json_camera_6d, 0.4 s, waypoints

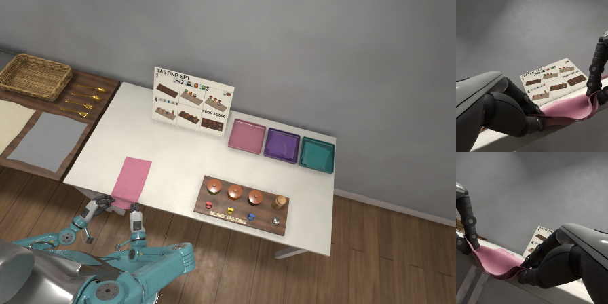R -451 262 1200, -37 -43 82, 21 -90 -38, 0, tips 15 38 126, 22 52 126, 4 51 126. L -559 234 1201, 54 -22 81, -20 90 38, 0, tips 16 -39 125, 23 -50 125, 5 -48 126. Base. Camera 2051, 10 -45 -89
{"right": {"position": [-0.451, 0.262, 1.200], "rotation": [-0.904, -0.028, -0.427, 0.208, -0.901, -0.382], "gripper": 0.000, "thumb": [0.015, 0.038, 0.126], "index": [0.022, 0.052, 0.126], "middle": [0.004, 0.051, 0.126]}, "left": {"position": [-0.559, 0.234, 1.201], "rotation": [0.815, 0.372, -0.444, -0.202, 0.901, 0.384], "gripper": 0.000, "thumb": [0.016, -0.039, 0.125], "index": [0.023, -0.050, 0.125], "middle": [0.005, -0.048, 0.126]}, "base": [0.000, 0.000, 0.000]}

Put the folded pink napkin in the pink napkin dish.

{"right": {"position": [-0.423, 0.131, 1.142], "rotation": [-0.879, -0.140, -0.456, 0.226, -0.964, -0.140], "gripper": 0.000, "thumb": [0.018, 0.068, 0.113], "index": [0.019, 0.034, 0.118], "middle": [0.005, 0.042, 0.121]}, "left": {"position": [-0.533, 0.104, 1.143], "rotation": [0.839, 0.269, -0.473, -0.228, 0.963, 0.143], "gripper": 0.001, "thumb": [0.018, -0.067, 0.113], "index": [0.019, -0.033, 0.118], "middle": [0.005, -0.040, 0.121]}, "base": [0.000, 0.000, 0.000]}
